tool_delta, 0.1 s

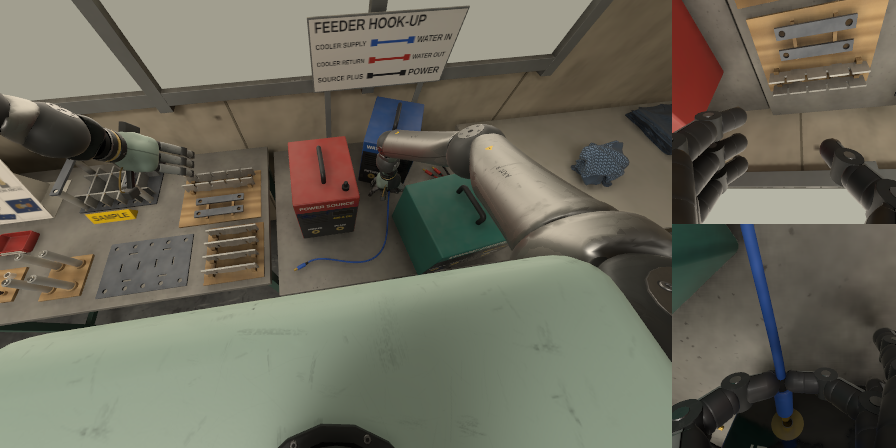R 228 795 549, 24 96 15, -94 20 26, 3, tips 0 -12 129, 23 78 145, 0 8 131, -23 77 145. L -409 440 388, 6 86 50, -99 0 10, 59, tips 0 39 145, 23 -38 147, 0 -38 146, -23 -38 147. Base. Camera 843, 0 90 44, 100 0 0

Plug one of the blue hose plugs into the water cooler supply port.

R490500501500499500497t500515490i500500500m500476482r500500500 L499500501500500500501t500500500i500500500m500500500r500500500 B500500500
